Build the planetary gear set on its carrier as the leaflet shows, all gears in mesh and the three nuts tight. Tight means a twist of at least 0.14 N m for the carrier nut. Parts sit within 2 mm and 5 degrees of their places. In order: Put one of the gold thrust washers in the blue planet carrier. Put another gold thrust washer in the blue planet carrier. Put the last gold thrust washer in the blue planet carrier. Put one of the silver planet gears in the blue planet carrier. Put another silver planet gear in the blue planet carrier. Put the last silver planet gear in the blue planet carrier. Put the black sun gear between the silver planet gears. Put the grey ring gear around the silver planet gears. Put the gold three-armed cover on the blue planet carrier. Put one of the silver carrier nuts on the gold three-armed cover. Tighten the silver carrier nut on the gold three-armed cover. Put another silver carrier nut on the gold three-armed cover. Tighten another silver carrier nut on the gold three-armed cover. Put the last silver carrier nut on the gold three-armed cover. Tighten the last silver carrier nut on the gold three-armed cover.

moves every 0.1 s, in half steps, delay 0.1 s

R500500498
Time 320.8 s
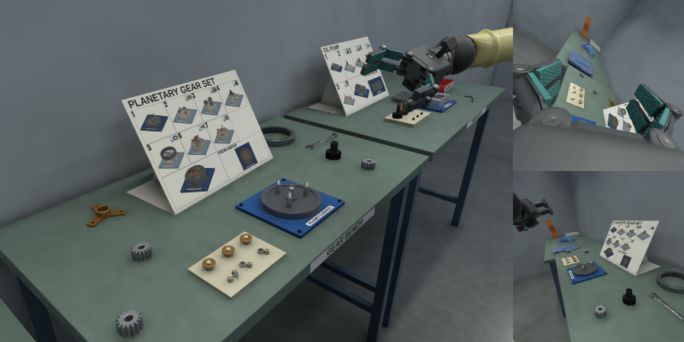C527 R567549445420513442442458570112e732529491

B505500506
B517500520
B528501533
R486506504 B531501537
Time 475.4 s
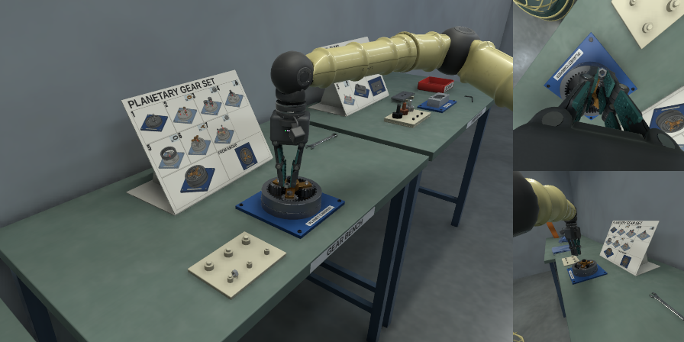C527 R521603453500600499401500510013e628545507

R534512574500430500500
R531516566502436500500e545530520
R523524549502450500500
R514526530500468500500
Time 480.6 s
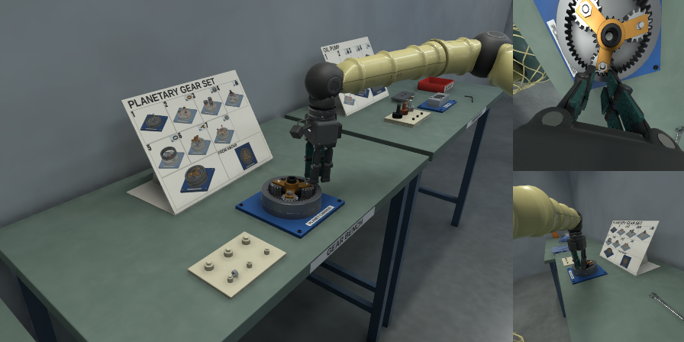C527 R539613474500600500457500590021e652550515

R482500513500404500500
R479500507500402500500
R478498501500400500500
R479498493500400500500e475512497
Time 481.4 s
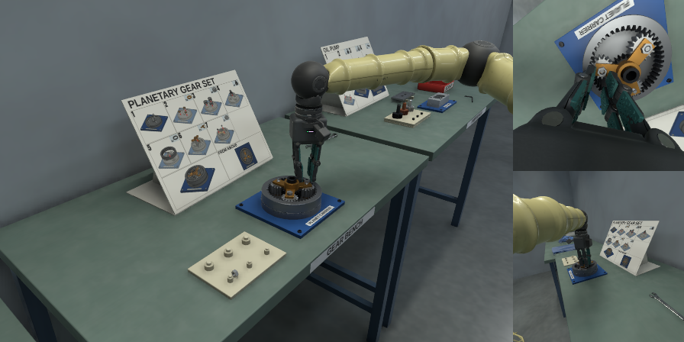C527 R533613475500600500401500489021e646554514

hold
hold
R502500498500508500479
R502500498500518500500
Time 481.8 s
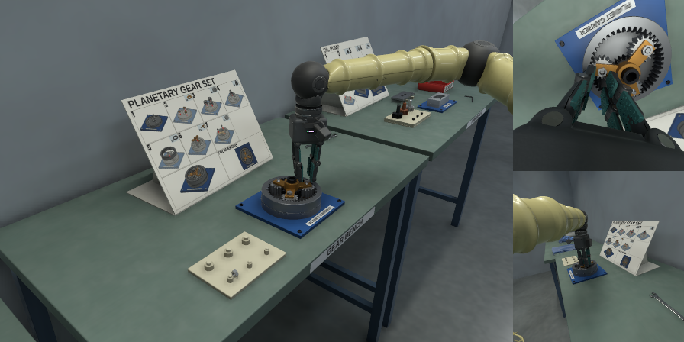C527 R533613475500600500401500489021e646554514

R508498497502550500500
R512498496502584500500
R513498494500598500500e512490500
R513498492500600500500e510494501
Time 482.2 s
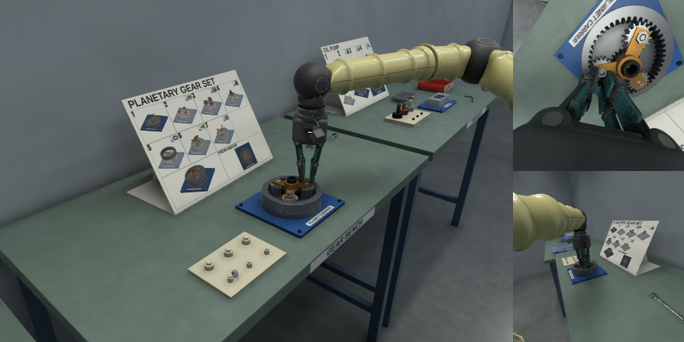C527 R535613475500600500406500534012e648551514

R511498488500598500500e508490499
R508498487500596500500e504486497
R506498485502596500500e502486498
R504498485500596500500
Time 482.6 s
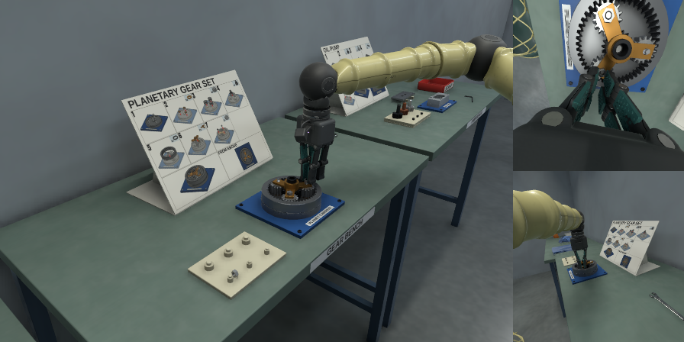C527 R537613472500600500454500589012e649549514

R500498484500596500500
R498498484500596502500
R494498485500598502500e493486495
R492498485502598500500e491486495
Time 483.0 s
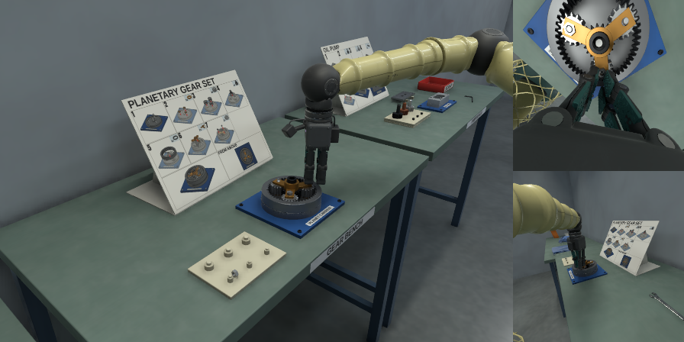C527 R538613469500600500526500597012e648545513

R488498487502598502500e487482492
R486498490502600502500e487480492
R485498492500594502500
R489498495500564502500
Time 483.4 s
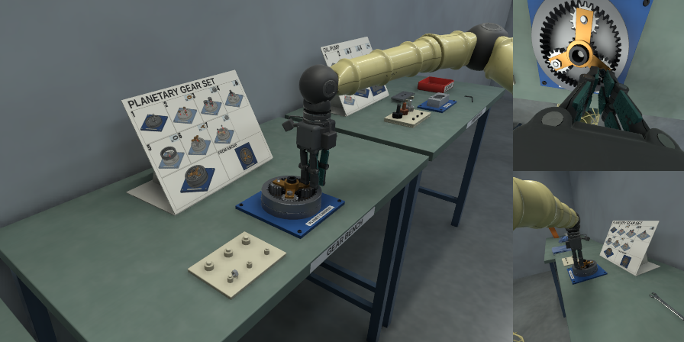C527 R536613466500600500579500561012e646542512

R496498499502522502514
R506498501500468500509
R516500502500420500500
R521500503500400500500e522524511
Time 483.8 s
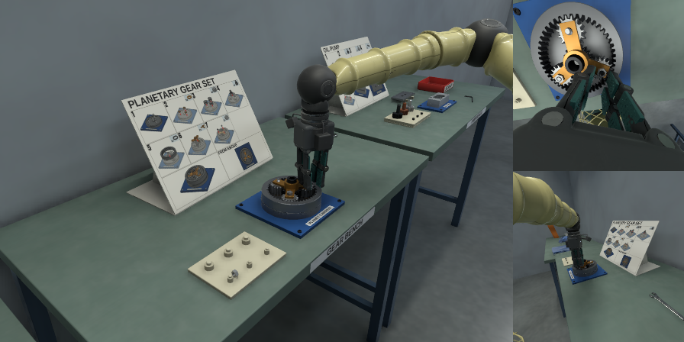C527 R536613466500600500585500553020e647541511

R519500509500402500500e522526511
R516500516500402500500e519522509
R509500519500402500500e515518508
R503500522500402500500e511518507
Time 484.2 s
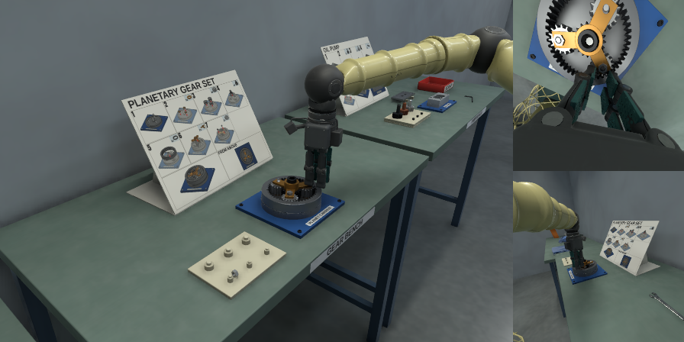C527 R540613469500600501525499597021e651546514

R499500522500404498500e507516505
R495500521500406498500e501516504
R491500519500404500500e496516503
R486498518500402500500e494516503
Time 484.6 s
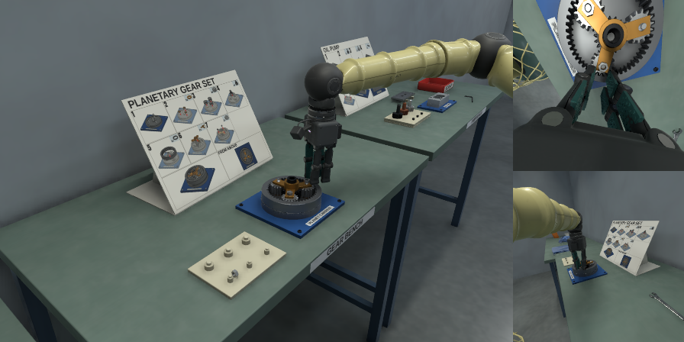C527 R539613474500600500453500589021e652550515

R482500515500404500500
R479500507500402500500
R478500501500402500500
R479500495500402500500
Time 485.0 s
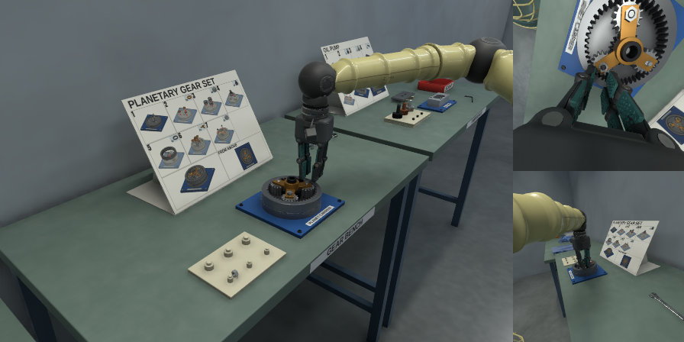C527 R536613476500600500409500542021e649552515

R481500491500400500500e475516497
R484500488500414500500
R491500493500454500500
hold
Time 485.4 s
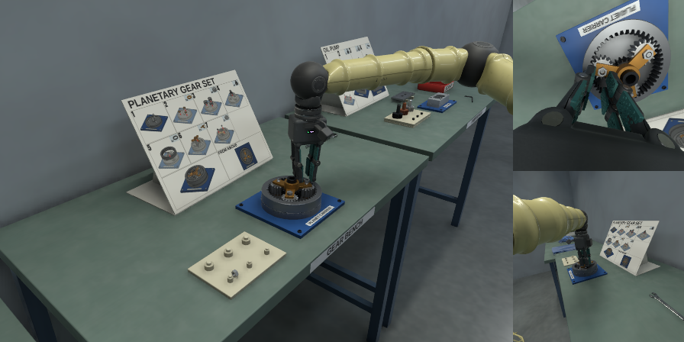C527 R531613475500600500405500469021e645554514

hold
R502500498500506500479
R504500497500518500500
R508498499500550500500
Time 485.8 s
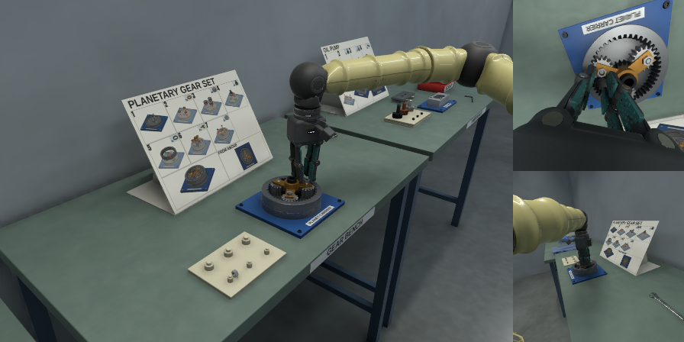C527 R531613475500600500405500468016e645554514

R512498500500582500500
R516498498500596500500e516490502
R515498494502598500500e514494502
R513498492502598500500
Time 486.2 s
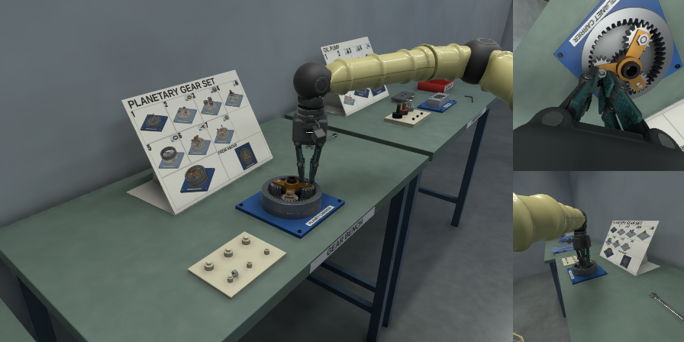C527 R534613475500600500402500522012e647552514

R511498488500598500500
R508498487500598500500
R506498485500598500500e502488498
R504498485500600500500e502488498
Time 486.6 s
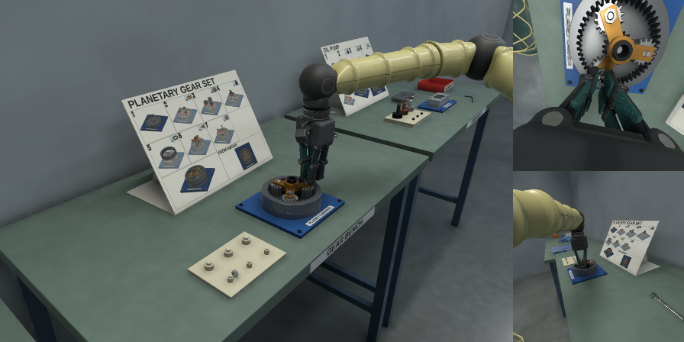C527 R537613473500600501443500582012e649549514

R502498484500600500500e497486496
R498498484500600502500e495484495
R496498484500598502500e491484493
R492498485500598500500e489482493
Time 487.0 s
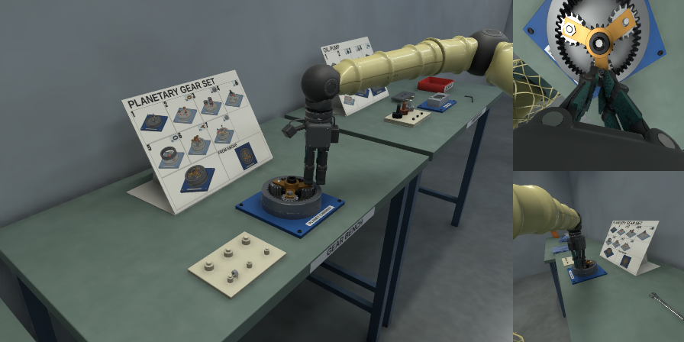C527 R538613470500600500516500599012e649546513

R490498487500598500500e487482492
R486498490502598502500e487482492
R487498492502594502500
R489498495500566502500
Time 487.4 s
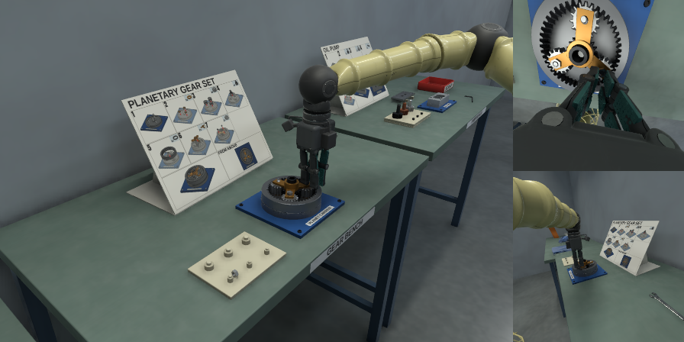C527 R536613466500600500584500554012e645541511

R496498499500528500514
R506498499502474500509
R516498500500424502500
R521500503500402500500e520524511
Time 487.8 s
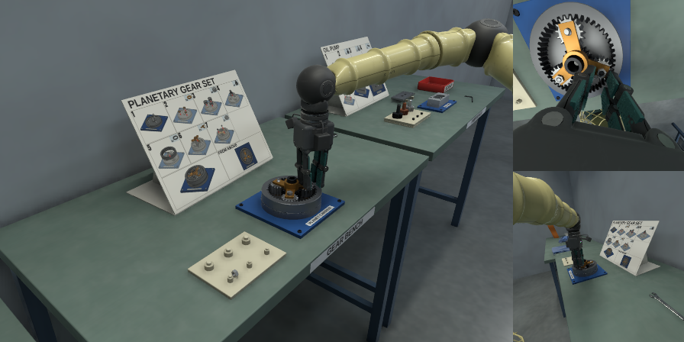C527 R535613466501600500590499544021e645540511

R519500509500400500500e520526511
R514502514500402500500e522524511
R511500519500402500500
R505500522500402498500
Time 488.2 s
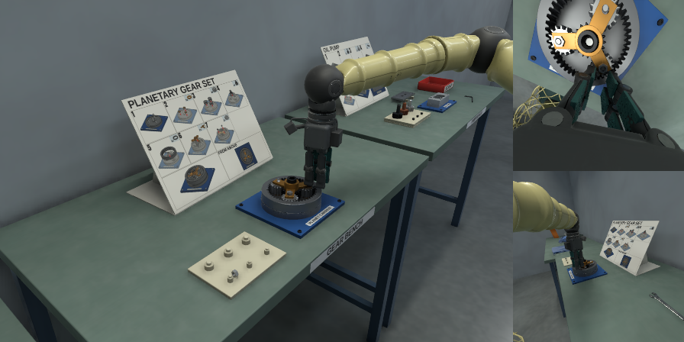C527 R539613468500600501536500593021e650545513

R499498522500404498500
R493500521500406500500e505518505
R491500519500406500500e499520504
R488500518500404498500e494516503
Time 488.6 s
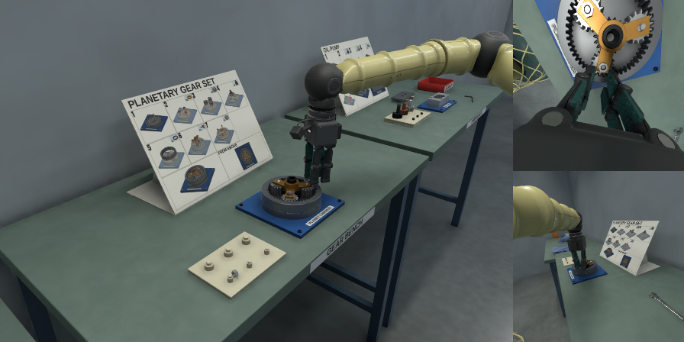C527 R539613473500600501463499593021e652549514

R484500514500402500500e490514501
R479500509500402500500e484514500
R476498503500402500500
R477500497500402500500
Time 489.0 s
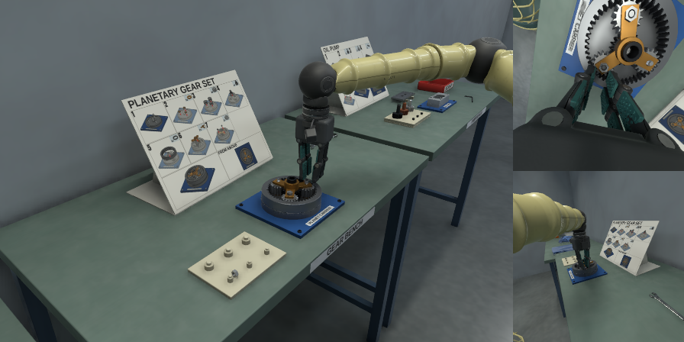C527 R536613476500600500410500544021e650552515

R480500489500400500500
R486500486500412500500
R493500491500450500500e490510499
R498500498500484500500
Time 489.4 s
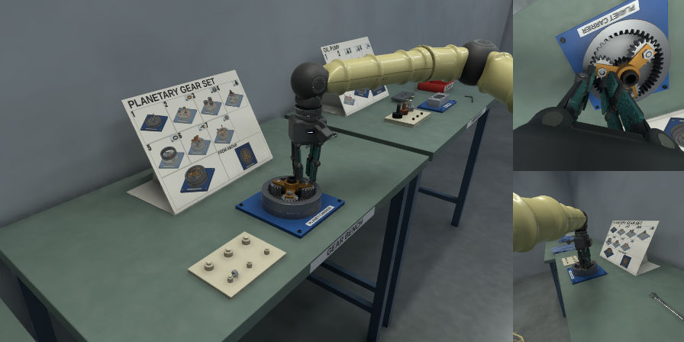C527 R532613475500600500405500469021e645554514

hold
hold
R500498498500508500479
R502498500500518500500
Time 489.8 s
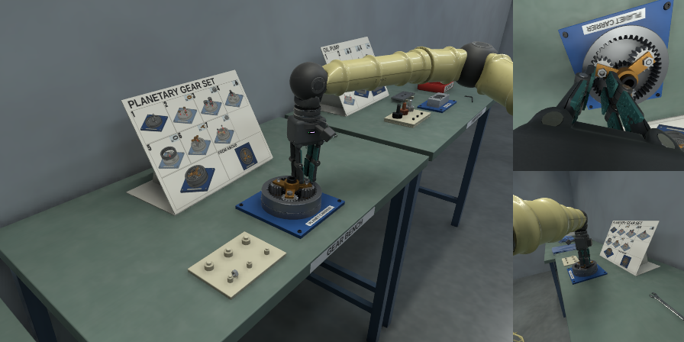C527 R531613475500600500406500467021e645554514

R508500501500550500500
R512500500500582500500
R514500498502596500500e514492502
R514500496502598500500
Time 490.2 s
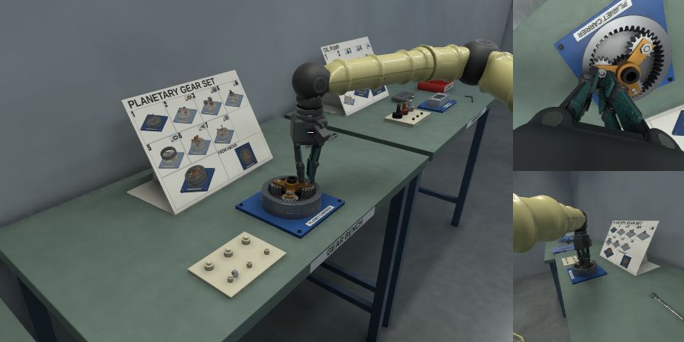C527 R533613475500600500400500503012e646553514

R513500492500598500500
R513500490500598500500
R511500488500598500500e508488499
R508500487500598500500e502492498
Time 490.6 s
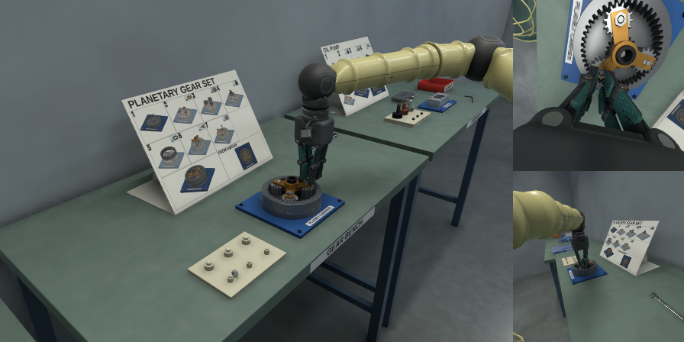C527 R536613474500600501429499570012e649550514

R504500485500600500500e497488496
R502500484500598500500e495482495
R500500484500598500500e493484495
R496500484500598500500e493484495
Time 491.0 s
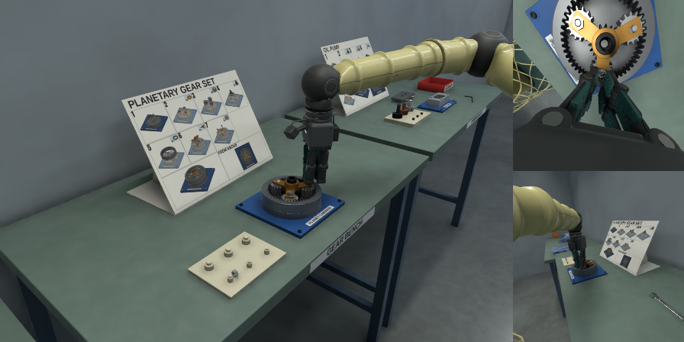C527 R538613470500600500506500600012e649546513

R494500485500598500500e487482492
R490500487500598500500e487482492
R488500489500598500500e487482492
R486500490502594500500e489482493
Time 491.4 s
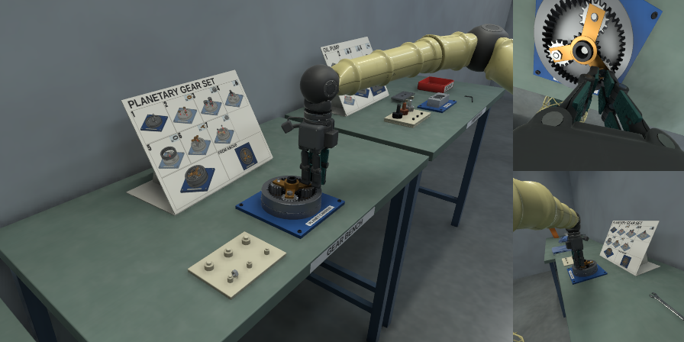C527 R536613467500600500566500575012e647543512

R491500493502566500500
R495500497500528500514
R506500499500472500509
R516500500500424500500
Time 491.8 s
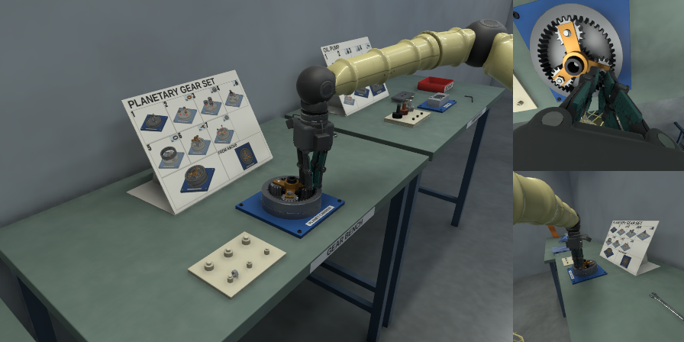C527 R535613466500600500592500539018e645541511

R521498503500404500500
R519498509500402500500e524526513
R516500516500402500500
R511502521498402500500
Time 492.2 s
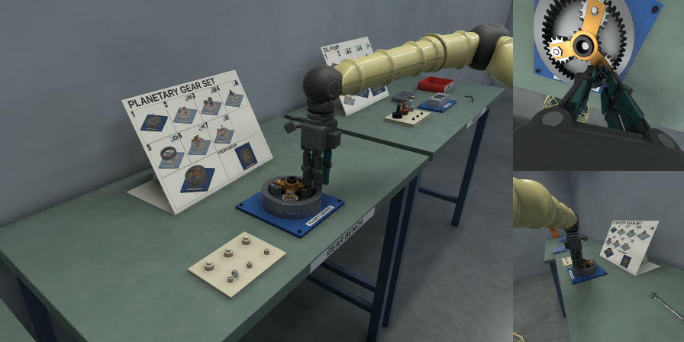C527 R539613467500600501544499590021e650545513

R505500522500402498500
R499498520500404498500e505518505
R493498519500406500500e503520506
R491502521500404500500e499518504
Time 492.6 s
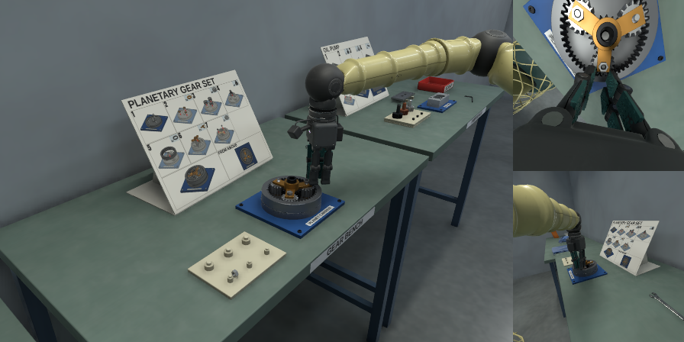C527 R540613472500600500481500598021e652548514

R486500518500404500500e494516503
R484500514500404500500
R479500509500402500500
R478498503500402500500
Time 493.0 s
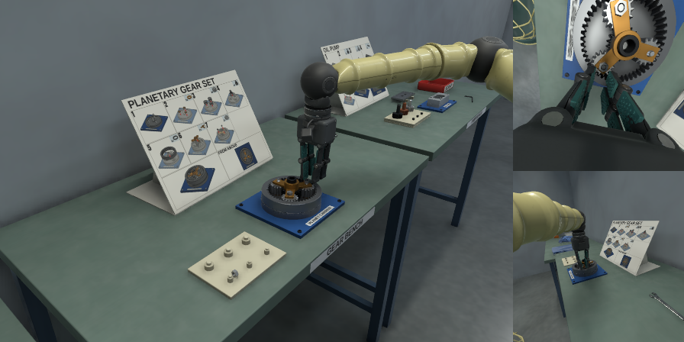C527 R537613476500600500420500560021e651552515

R477500497500402500500e477510497
R480500489500400500500e480516499
R484500488500412500500
R491500493500450500500
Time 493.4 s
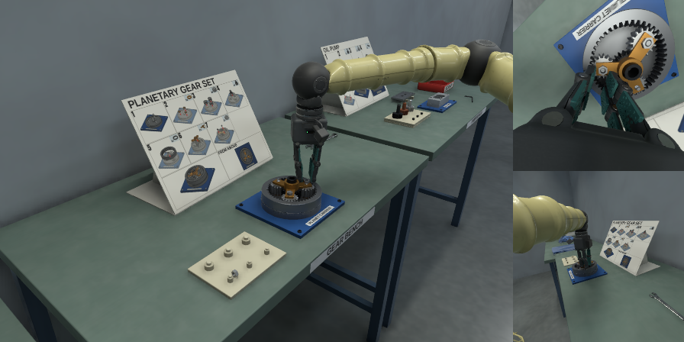C527 R533613476500600500401500489021e646554514

R497500496
hold
R502500498500500500500
R502500498500502500479
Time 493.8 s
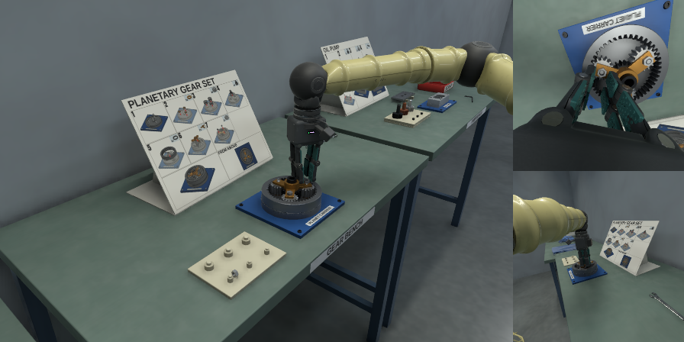C527 R531613475500600500406500467021e645554514

R500500500500508500500
R502500502500522500500
R508500501500556500500
R514500500502586500500e514492502
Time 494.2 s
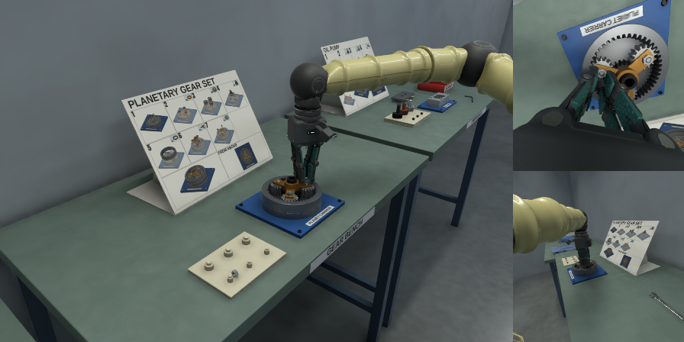C527 R532613475500600500403500475012e645554514

R516500498502598500500e514492502
R516500496500598500500e512490500
R513500492500598500500e510486499
R511500490500600500500e508488499
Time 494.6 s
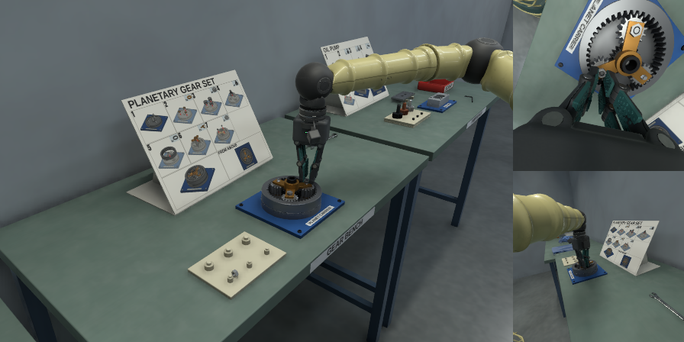C527 R535613474500600500414500551012e649551514

R511500488500598500500e504488497
R506500487500598500500e504486497
R504500485500598500500e499484496
R502500484500600500500e495484495
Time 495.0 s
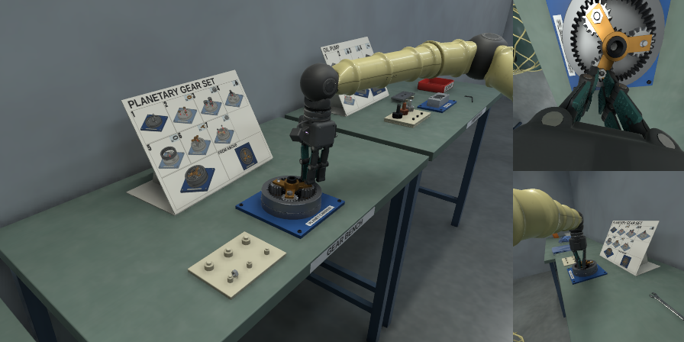C527 R537613472500600500463500593012e649549514

R500500484500600500500e493486495
R496500484500598500500
R494500485500598500500
R490500487500598500500
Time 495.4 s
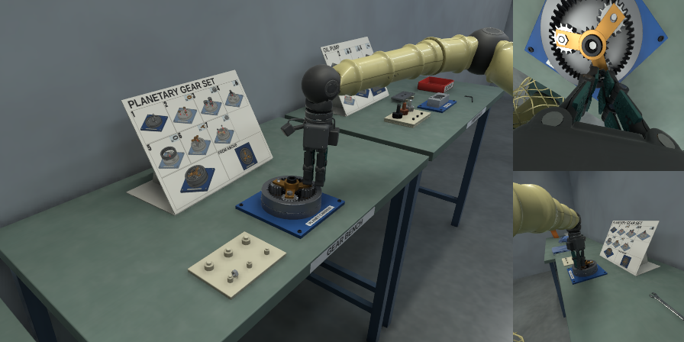C527 R537613469500600500537500593012e648545513

R488500489500598500500e485484492
R489500491500590500500e485488492
R491500495500560500500e489488493
R498500498500518500514e498496498
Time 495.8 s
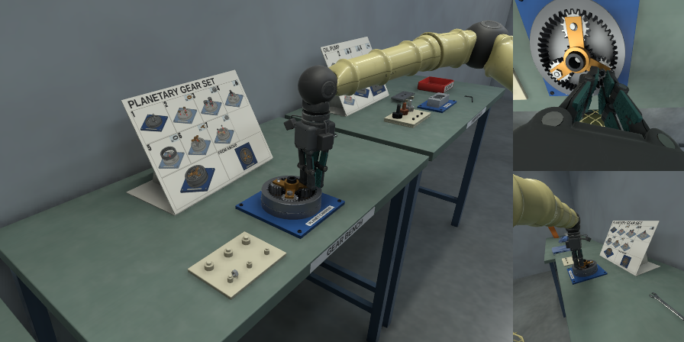C527 R535613466500600500592500540012e645540511

R510500499500462500509
R518500500500418500500
R521498505500402500500e517522510
R519498509500400500500e522524511
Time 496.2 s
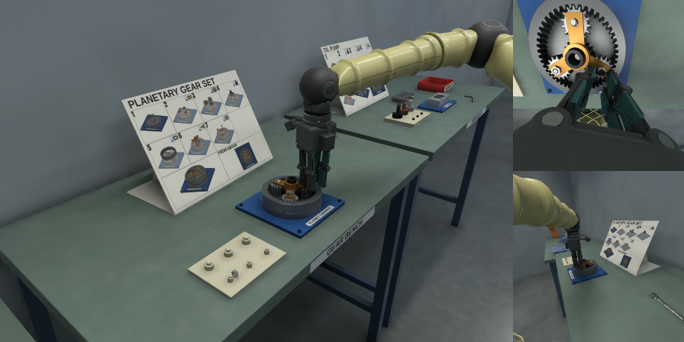C527 R537613466500600500572500569021e648543512

R514500516500402500500e519522509
R509500521500402500500e515520508
R503500522500402498500e511516507
R497500523500404498500e505516505
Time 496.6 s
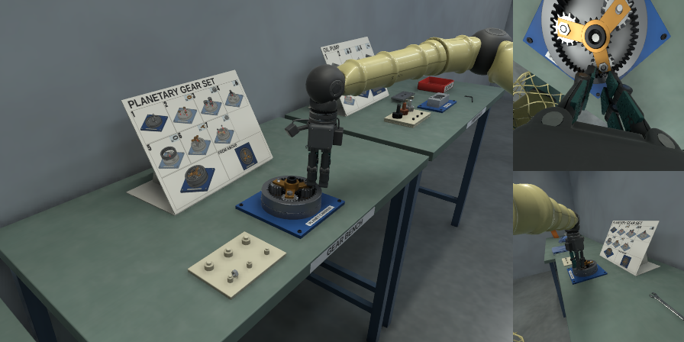C527 R540613469500600500514500599021e651547514

R493500521500406500500e501516504
R491500519500404500500e501516504
R486498516500404500500e492514501
R482500515500402500500e488510500
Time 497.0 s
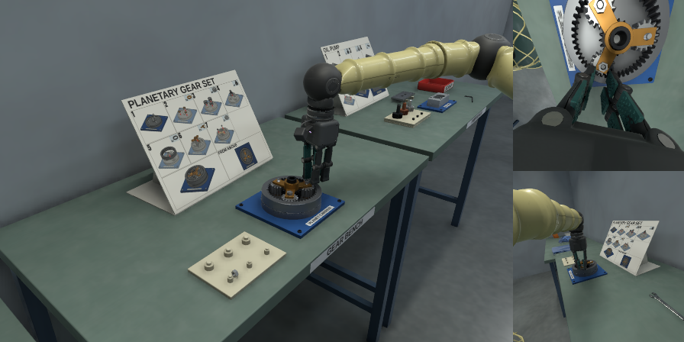C527 R539613475500600500437500578021e651551515

R479500507500402500500e484512500
R478500501500402500500e480512499
R479500495500402500500e477510497
R480500489500400500500e477512497
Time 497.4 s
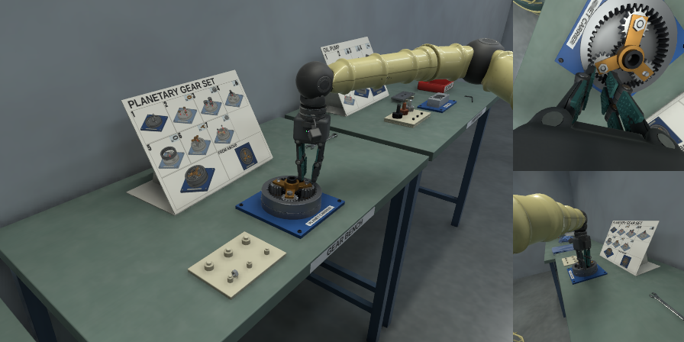C527 R534613476500600500401500514021e647553514

R484498488500418500500
R493500493500458500500
hold
hold
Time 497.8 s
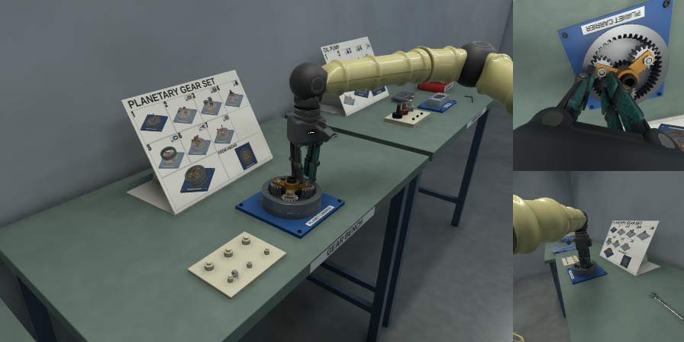C527 R531613475500600500406500467021e645554514

hold
R502500500500506500479
R504500499500518500500
R508500501500550500500
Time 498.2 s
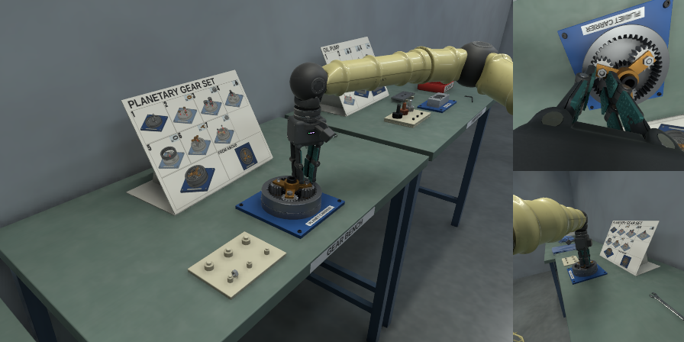C527 R532613475500600500404500470014e645554514

R512500500500582500500
R516500498502596500500e510492501
R516498496502598500500e512490500
R513500494500598500500e510486499
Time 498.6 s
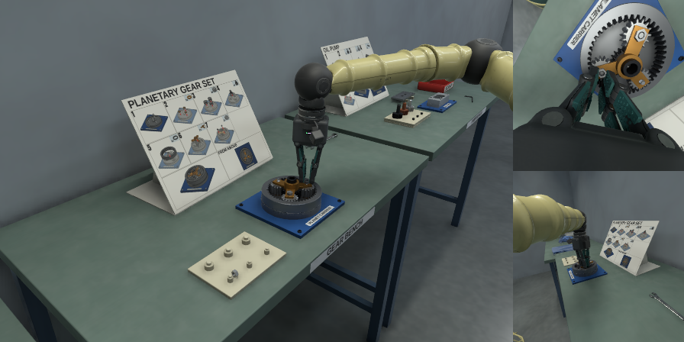C527 R535613475500600501408499539012e648552514

R513500490500600500500e508488499
R511500488500598500500e504486497
R508500487500598500500e504486497
R506500485500598500500e499486496
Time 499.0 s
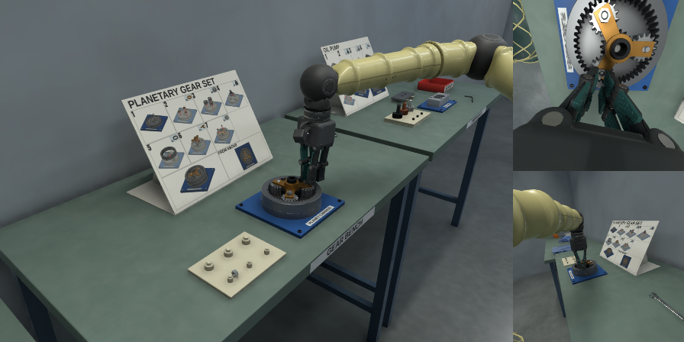C527 R537613472500600501452499588012e649549514

R502500486500598500500e497486496
R500500484500598500500e493484495
R496500484500598500500e489484493
R494500485500600500500e489484493
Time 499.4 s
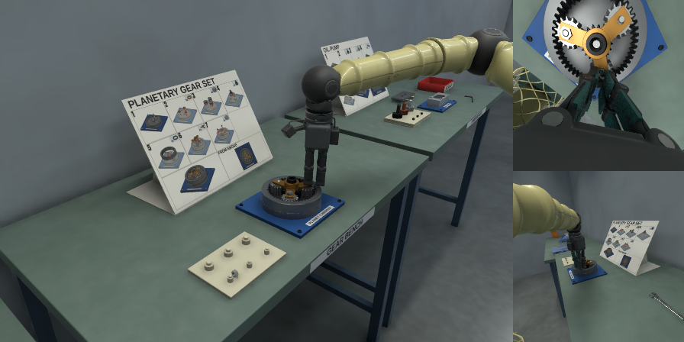C527 R537613469500600501534499594012e648545513

R492500487500600500500
R488500489500598500500
R489500491500594500500
R491500495500566500500e491490495
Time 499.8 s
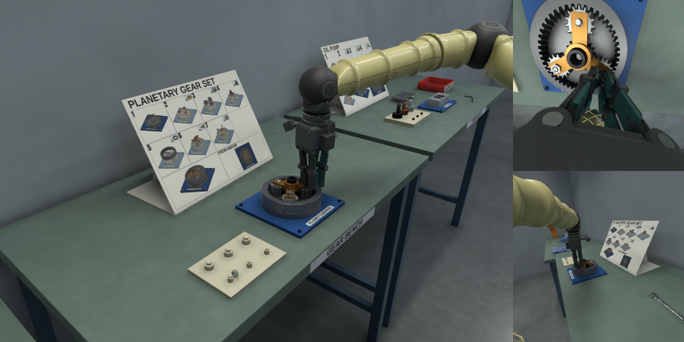C527 R535613466500600500589500547012e645541511

R496500499500528500514
R508498499500472500509
R518498500500424500500
R521500503500404500500e522522511
